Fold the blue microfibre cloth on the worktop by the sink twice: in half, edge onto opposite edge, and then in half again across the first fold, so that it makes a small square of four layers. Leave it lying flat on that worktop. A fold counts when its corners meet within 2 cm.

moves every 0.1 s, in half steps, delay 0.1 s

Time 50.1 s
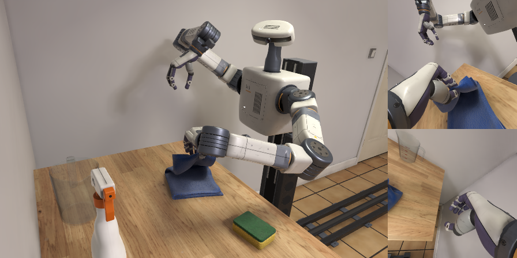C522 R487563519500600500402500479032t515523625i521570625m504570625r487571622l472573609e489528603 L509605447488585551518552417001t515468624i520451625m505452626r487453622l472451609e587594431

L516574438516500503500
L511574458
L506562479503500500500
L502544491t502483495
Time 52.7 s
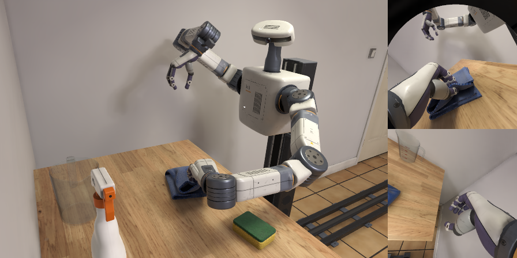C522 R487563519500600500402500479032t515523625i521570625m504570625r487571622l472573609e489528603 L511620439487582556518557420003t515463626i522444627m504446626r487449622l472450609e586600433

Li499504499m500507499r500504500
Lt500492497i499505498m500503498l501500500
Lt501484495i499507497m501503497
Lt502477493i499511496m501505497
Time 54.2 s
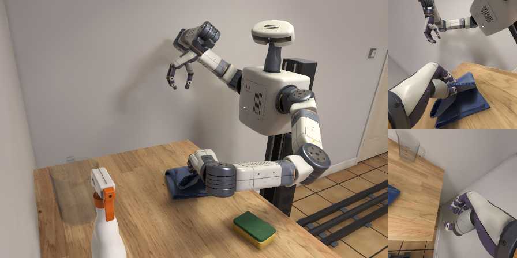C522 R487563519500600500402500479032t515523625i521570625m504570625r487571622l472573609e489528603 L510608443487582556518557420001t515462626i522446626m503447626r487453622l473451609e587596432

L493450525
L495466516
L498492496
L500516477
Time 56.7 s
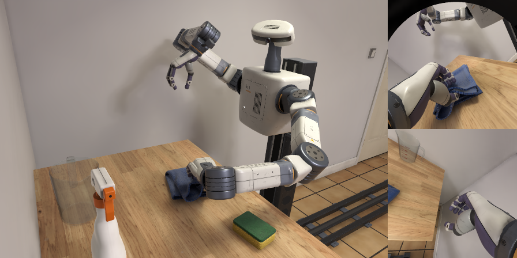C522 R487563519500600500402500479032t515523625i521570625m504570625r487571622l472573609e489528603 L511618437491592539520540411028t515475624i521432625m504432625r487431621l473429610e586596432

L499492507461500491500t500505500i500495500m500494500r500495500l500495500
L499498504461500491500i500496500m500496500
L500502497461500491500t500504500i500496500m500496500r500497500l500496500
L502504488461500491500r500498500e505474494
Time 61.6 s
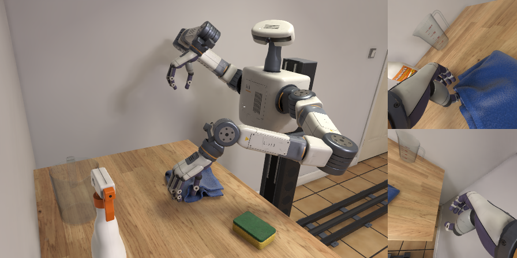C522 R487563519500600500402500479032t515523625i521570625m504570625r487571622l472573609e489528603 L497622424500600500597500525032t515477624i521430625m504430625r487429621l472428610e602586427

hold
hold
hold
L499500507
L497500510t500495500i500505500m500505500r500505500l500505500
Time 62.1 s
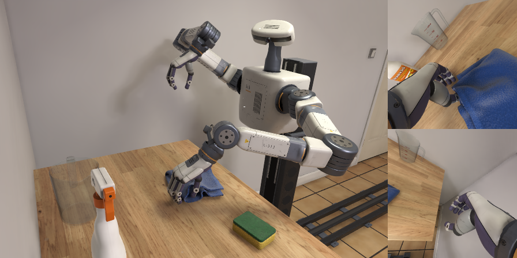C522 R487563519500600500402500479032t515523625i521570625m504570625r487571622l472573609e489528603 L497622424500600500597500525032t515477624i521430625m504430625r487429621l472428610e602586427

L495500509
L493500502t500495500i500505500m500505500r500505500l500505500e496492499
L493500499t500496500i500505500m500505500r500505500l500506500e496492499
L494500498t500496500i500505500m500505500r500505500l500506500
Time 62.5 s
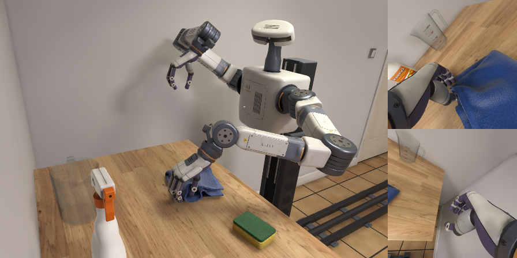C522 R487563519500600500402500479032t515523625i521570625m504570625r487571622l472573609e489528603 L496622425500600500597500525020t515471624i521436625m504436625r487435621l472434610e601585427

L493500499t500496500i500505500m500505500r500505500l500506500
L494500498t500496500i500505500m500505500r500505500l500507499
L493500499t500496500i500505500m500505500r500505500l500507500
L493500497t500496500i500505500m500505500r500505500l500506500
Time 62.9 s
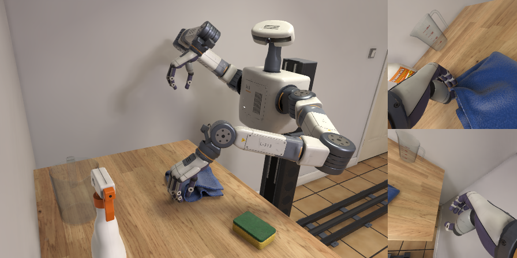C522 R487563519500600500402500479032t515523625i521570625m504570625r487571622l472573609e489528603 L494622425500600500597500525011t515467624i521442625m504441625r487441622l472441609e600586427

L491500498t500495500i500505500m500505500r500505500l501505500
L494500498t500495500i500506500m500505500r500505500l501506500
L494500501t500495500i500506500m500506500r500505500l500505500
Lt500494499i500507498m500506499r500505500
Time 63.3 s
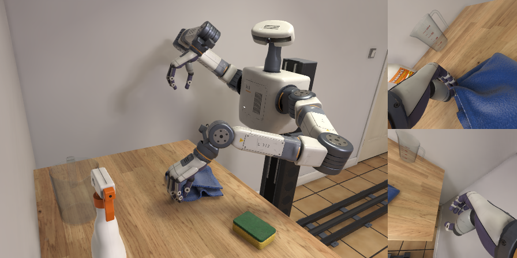C522 R487563519500600500402500479032t515523625i521570625m504570625r487571622l472573609e489528603 L493622424500600500597500525002t515463625i521446626m504447626r487447622l472449610e598586428

Lt500492499m500506499r500505500
Lt501489497i500506498m500504498
Lt501481494i499509497m500505497
Lt502475491i498512495m501507496
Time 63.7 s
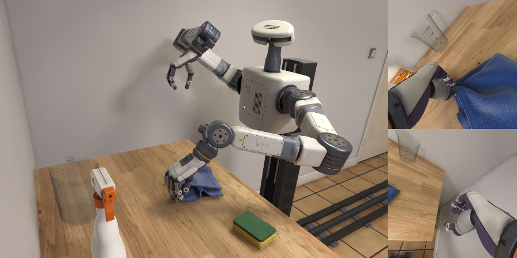C522 R487563519500600500402500479032t515523625i521570625m504570625r487571622l472573609e489528603 L493622425500600500597500525000t515464626i522450626m504449626r487452622l472451610e598586428

hold
L500498500503500500500i499513495
L498496499509500502500
L498494499516500505500
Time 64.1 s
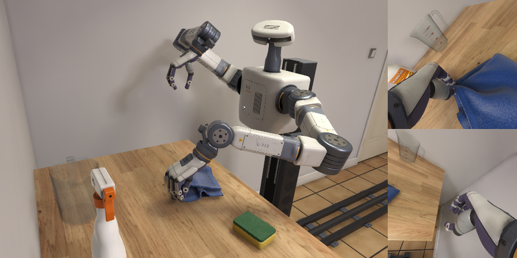C522 R487563519500600500402500479032t515523625i521570625m504570625r487571622l472573609e489528603 L493622425500600501597500525000t515463626i521449626m504449626r487453622l472451610e598586428

L499492502523500506500
L499490502529500508500
L497488503534500509500
L497488503535500508500
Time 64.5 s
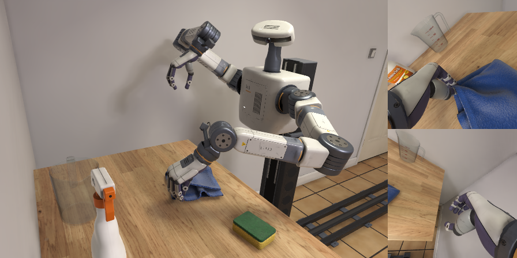C522 R487563519500600500402500479032t515523625i521570625m504570625r487571622l472573609e489528603 L492620426495598520597500525000t516463626i522450626m504450626r487453622l472451610e599587428

L497488503531500507500
L497490503525500507500
L499494502519500505500
L500496500513500503500
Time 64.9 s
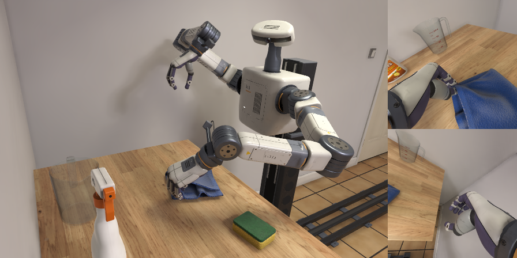C522 R487563519500600500402500479032t515523625i521570625m504570625r487571622l472573609e489528603 L492618427491593536597500524000t516463626i523450626m504450626r487453622l472451610e600589428

hold
hold
hold
L494494508
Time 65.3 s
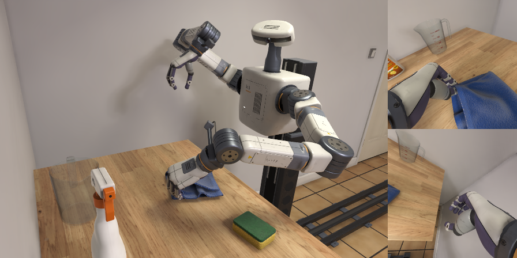C522 R487563519500600500402500479032t515523625i521570625m504570625r487571622l472573609e489528603 L492618427490591540597500524000t516463626i523450626m504450626r487453622l472451610e600589428

L486490514
L479492514
L477500507
L478512498
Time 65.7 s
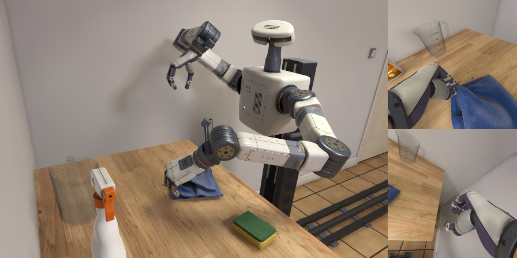C522 R487563519500600500402500479032t515523625i521570625m504570625r487571622l472573609e489528603 L488617429490591540597500524000t516463626i523450626m504450626r487453622l472451610e596589428

L485522493
L492526491
L498524490
L499514494
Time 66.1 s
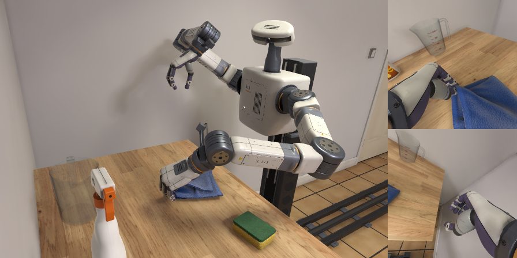C522 R487563519500600500402500479032t515523625i521570625m504570625r487571622l472573609e489528603 L486621427490591540597500524000t516463626i523450626m504450626r487453622l472451610e594591429

hold
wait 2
Lt501480492i498510496m500504497r500499500l500499500
Lt500491496i498500499m500497499r500492501l499494500
Lt499504498i499488501m500487500r500487501l499482501
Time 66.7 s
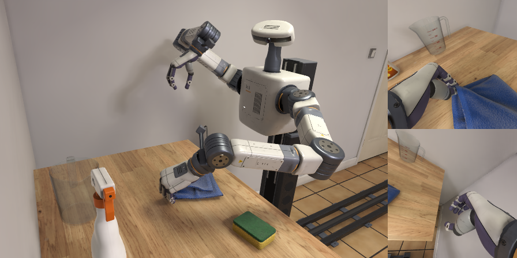C522 R487563519500600500402500479032t515523625i521570625m504570625r487571622l472573609e489528603 L486622427490591540597500524000t516463626i522450626m504450626r487452622l472450609e594591429

Lt500508499i500485501m500487500r500485500l500485500
Lt500510500i499483500m500487500r500489500l501491500
Lt500507501i500492499m500494500r500493499l501495499
Lt500502500m500498500
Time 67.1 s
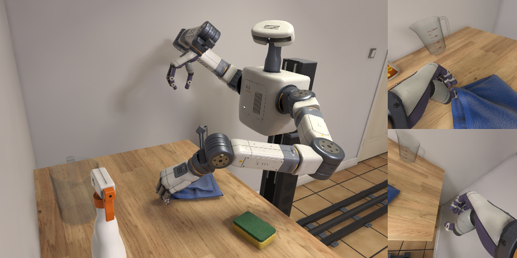C522 R487563519500600500402500479032t515523625i521570625m504570625r487571622l472573609e489528603 L486622427490591540597500524022t515471624i521434626m504435625r487436622l472435610e594591429

Li500501499
L503498490t500501500i500499500m500499500r500498500l501498500
L508492471i500499500
L520478459494500498500t500504500i500496500m500496500r500496500l500496500
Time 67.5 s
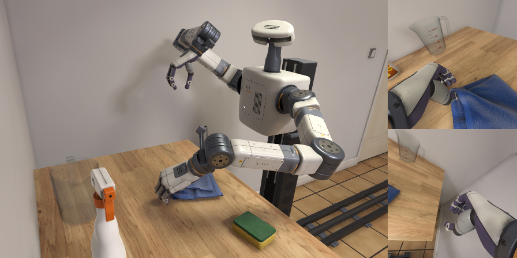C522 R487563519500600500402500479032t515523625i521570625m504570625r487571622l472573609e489528603 L486621426490591540597500524024t515472624i521434625m504434625r487433621l472431609e594591429

L533456459487500494500i500497500
L543444475479500488500t500503500i500497500m500497500r500497500l500497500
L550446499473500486500t500502500e533458491
L558460526470502483500
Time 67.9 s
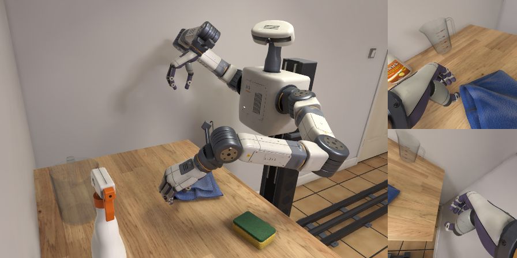C522 R487563519500600500402500479032t515523625i521570625m504570625r487571622l472573609e489528603 L493613419495595531597497525031t515476624i521430625m504430625r487430621l472428609e598585427

L569472545471502482500
L573486556473502483500
L571498565476502486500
L558510562480504489500
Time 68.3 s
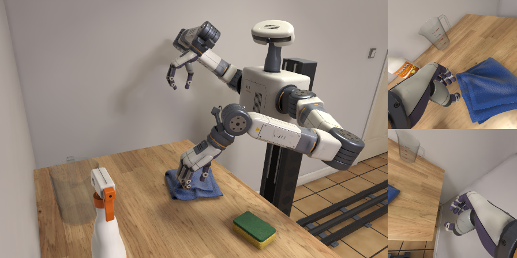C522 R487563519500600500402500479032t515523625i521570625m504570625r487571622l472573609e489528603 L507609427506599511596492525032t515477624i521430625m504430625r487429621l473427609e608581427

L541514551485502493500
L523512532493502497500
hold
L502502504
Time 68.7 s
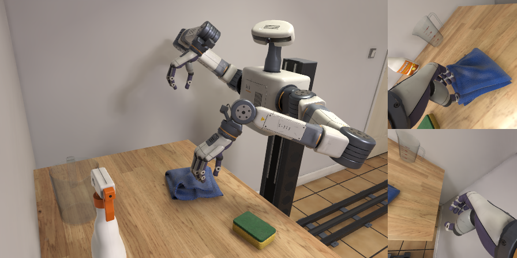C522 R487563519500600500402500479032t515523625i521570625m504570625r487571622l472573609e489528603 L514611436510599502596490525032t515477624i521430625m504430625r487429621l473427609e612580427

hold
hold
L502514501500500497500
L503528503501500496500
L503542503501500496500
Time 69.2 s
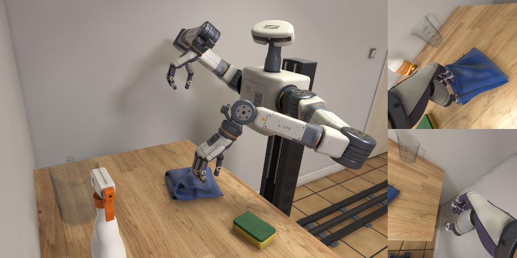C522 R487563519500600500402500479032t515523625i521570625m504570625r487571622l472573609e489528603 L515613436511599503596488524032t515477624i521430625m504430625r487429621l473427609e612581427

L503544503
L502538501
L502526501
L500518500
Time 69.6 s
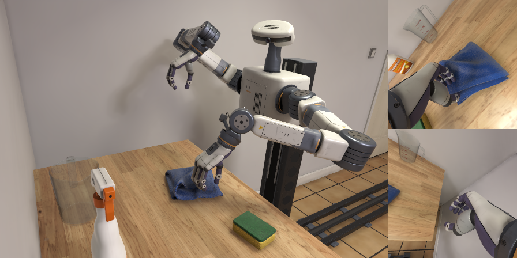C522 R487563519500600500402500479032t515523625i521570625m504570625r487571622l472573609e489528603 L515620437512599503596487524032t515477624i521430625m504430625r487429621l473427609e613582427

L500516500
hold
L500506500501500498500
hold
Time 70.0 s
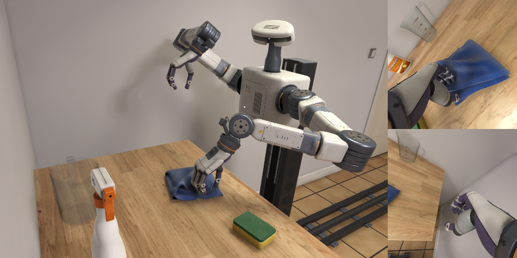C522 R488563519500600500402500479032t515523625i521570625m504570625r487571622l472573609e489528603 L515622437512599503596488524032t515477624i521430625m504430625r487429621l473427609e613583427

hold
L498504499t500494500i500505500m500505500r500505500l500504500
L496504499500500497500
L493504499i500505500r500505500l500505500
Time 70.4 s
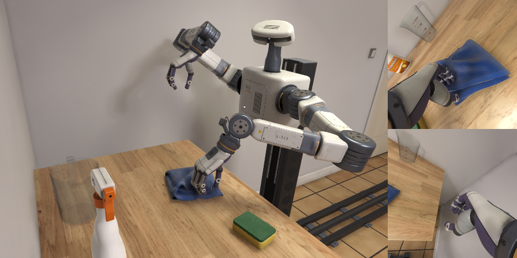C522 R488563519500600500402500479032t515523625i521570625m504570625r487571622l472573609e489528603 L515622437512599503596487524027t515474624i521432625m504432625r487432622l473429609e613583427

L491504498501500496500t500495500i500505500m500504500r500505500l500505500
L493504499t500496500i500505500m500504500r500505500l500505500
L494504498t500496500i500505500m500504501r500505500l500505500
L494504498500500497500t500495500i500505500m500504501r500505500l500506500
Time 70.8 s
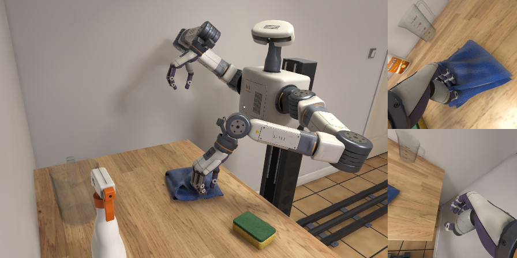C522 R487563519500600500402500479032t515523625i521570625m504570625r487571622l472573609e489528603 L513623436514599504596486524015t515468625i521438625m504438625r487438622l472436609e611583427

L494504498501500496500t500495500i500505500m500504501r500505500l500505500
L493504499t500495500i500505500m500505500r500505500l500506500
L491504498t500495500i500505500m500505500r500505500l500506500
L494504498501500498500t500494500i500506500m500505500r500505500l500506500
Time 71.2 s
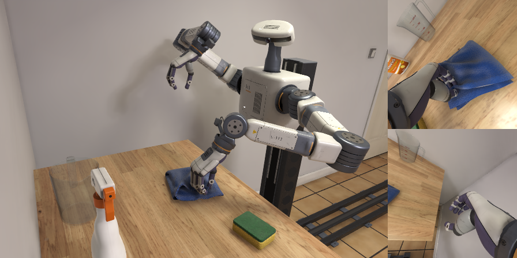C522 R487563519500600500402500479032t515523625i521570625m504570625r487571622l472573609e489528603 L512623436516599504596484524006t515464625i521444626m504444625r487444622l472442609e608584427

L496504499t500492499i500506500m500505500r500505500l500506500
L497504500500500497500t500496499i500506499m500506500r500505500l500506500
Li500506498m500507499r500505500
Lt501490498i500504499m500502499
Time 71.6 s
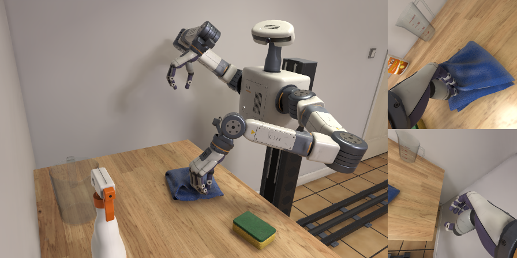C522 R488563519500600500402500479032t515523625i521570625m504570625r487571622l472573609e489528603 L511623436516599504595483525002t514466626i521449626m504448626r487450622l472450610e607584427

Lt502482495i499507498m500503498
Lt503476492i498510496m500504497
L500502500t503474491i498512495
L504492501t503475491m501505497
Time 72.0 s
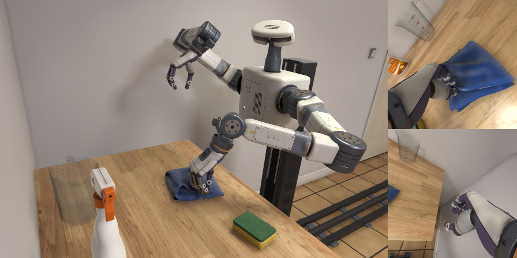C522 R488563519500600500402500479032t515523625i521570625m504570625r487571622l472573609e489528603 L511623436517599504595483525000t514464626i520449626m503449626r487453622l472451610e607584427

L512480502
L523478500
L534486499
L531504499
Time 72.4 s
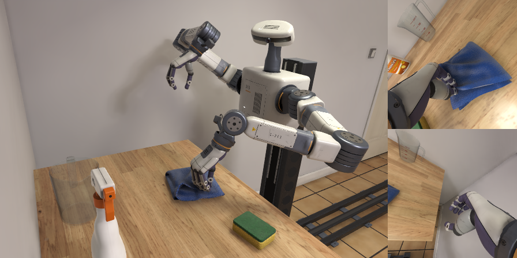C522 R487563519500600500402500479032t515523625i521570625m504570625r487571622l472573609e489528603 L514620436517598504595483525000t514464626i520448626m504448626r487453622l472451610e610583427

L522518502
L507520501
hold
L500504500
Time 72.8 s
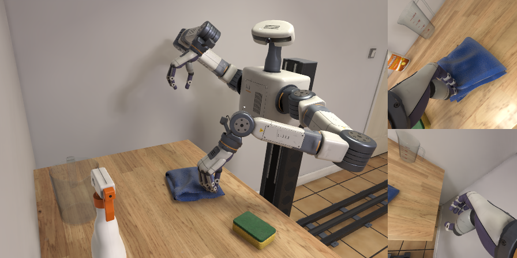C522 R487563519500600500402500479032t515523625i521570625m504570625r487571622l472573609e489528603 L517622436517598504595483524000t514464626i520448626m504448626r487453622l472451610e614583427

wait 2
L503502500
L506502499t503481493i500508497m500502498r500497500l500497500
L507502501t502496497i501496499m500493499r500492500l499490501
L509500502t501510499i501485501m500484500r500483501l499479501
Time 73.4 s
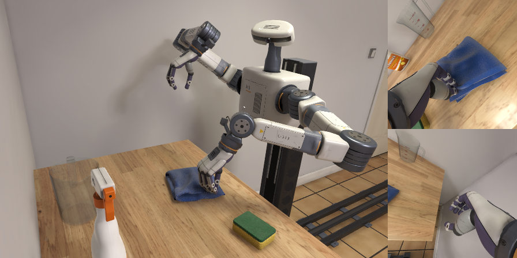C522 R487563519500600500402500479032t515523625i521570625m504570625r487571622l472573609e489528603 L518622436517598504595483524001t514463626i521448626m504447626r487451622l472450610e614583427

L507500503t501514499i500483500m500484500r500483501l501479500
L506500502t501516500i500483499m500485500r501489499
L506500502t500508500i500487498m500489500r501491499l501494499
L507500501t500502500i500490498m500492500
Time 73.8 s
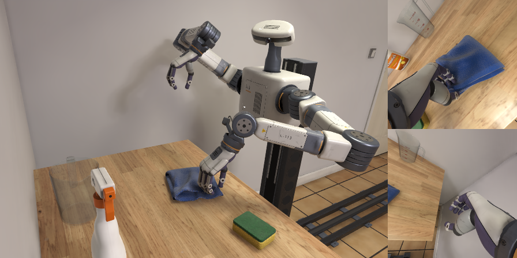C522 R488563519500600500402500479032t515523625i521570625m504570625r487571622l472573609e489528603 L520622437517598504595483524031t515476624i521431625m504430625r488434622l473428610e616582427

L507500501r500496500
L506500499i500497500
L504500501i500499501m500500501
L504498501i499501502m500502501
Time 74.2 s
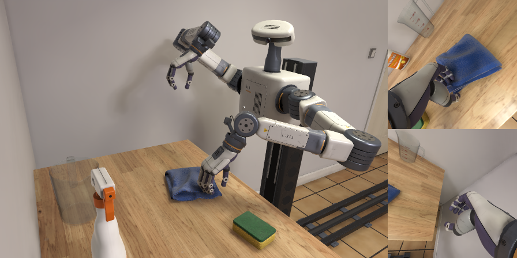C522 R488563519500600500402500479032t515523625i521570625m504570625r487571622l472573609e489528603 L521622437517598504595483524038t515477624i521424624m504424625r488429621l472427610e617582427

L506484499500504503500m500503501
L506468499499508507500i500503501m500504500
L507452498498516512500i500503500
L508444496497522513500i501504500m500503500
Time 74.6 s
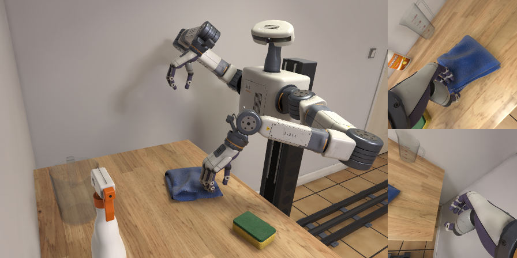C522 R487563519500600500402500479032t515523625i521570625m504570625r487571622l472573609e489528603 L522618437514599503597486521035t515477624i521426626m504428626r488429621l472427610e620581427

L506442489499528514500
L504446485499532514500m500501500
L499454482502534514500
L497460482500536513500e508486499
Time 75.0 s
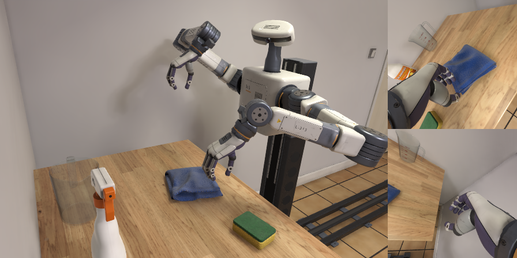C522 R487563519500600500402500479032t515523625i521570625m504570625r487571622l472573609e489528603 L523607435505600500600495502032t515477624i521430625m504430626r488429621l472427610e624578428

L493468479501536511500e497492500
L490474477501536508500e487498497
L489486476502532507500
L488490477502528504500
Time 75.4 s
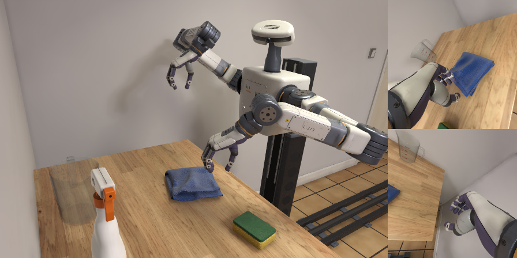C522 R488563519500600500402500479032t515523625i521570625m504570625r487571622l472573609e489528603 L521601431498600500598502478032t515477624i521430625m504430625r488429621l472427610e622578428

L488496483500522503500
L492498488500516500500
L495500493500508500500
hold
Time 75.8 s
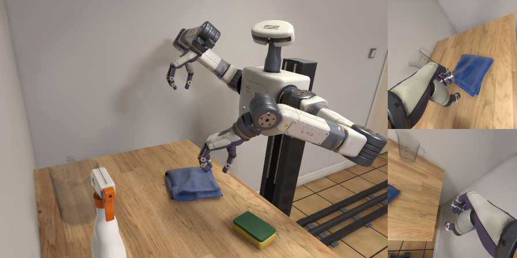C522 R487563519500600500402500479032t515523625i521570625m504570625r487571622l472573609e489528603 L519600428497600501594503465032t515477624i521430625m504430625r488429621l472427610e618578427

hold
L500500500500500500500
hold
L500500500500504500500
L500500500502510501500
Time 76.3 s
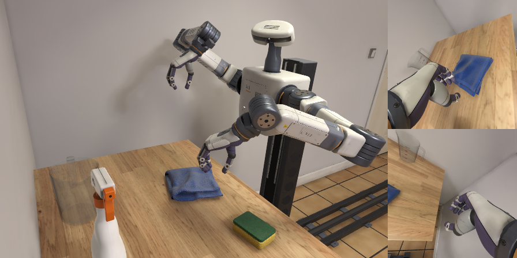C522 R487563519500600500402500479032t515523625i521570625m504570625r487571622l472573609e489528603 L519600427497600501593504464032t515477624i521430625m504430626r488429621l472427610e618578427

L501500498502518501500m500499500
L501502498503524503500
L500502500503532503500t500501500i500499500r500499500l500499500
L500502500505536504500
